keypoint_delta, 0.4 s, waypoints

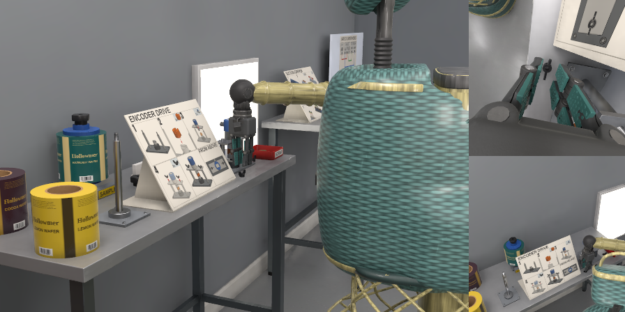R 26 459 2108, 0 100 0, -85 0 52, 24. Camera 519, 0 21 98, 100 0 0

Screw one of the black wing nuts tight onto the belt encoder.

R501526500498500499499500501
